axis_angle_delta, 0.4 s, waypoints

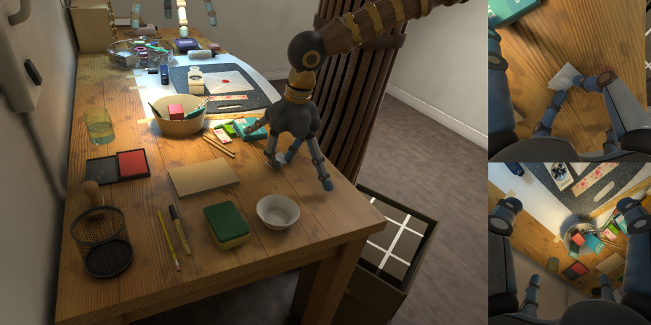R 582 73 277, 0 0 -100, 0 100 0, 195, tips 0 -110 179, 109 0 179, 0 109 179, -109 0 179. L 398 447 18, 3 -6 -100, -93 -36 0, 22, tips 0 21 178, 140 0 163, 0 -21 178, -141 0 162. Camera 754 1012 489, -32 -74 -60, -93 36 5

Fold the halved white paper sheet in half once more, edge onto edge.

right position: 0.1 0.1 0.0
left position: 0.0 0.2 0.9; gripper: 2.3; thumb: 0.0 0.1 0.0; index: 0.4 0.0 -0.4; middle: 0.0 -0.1 0.0; ring: -0.4 0.0 -0.4
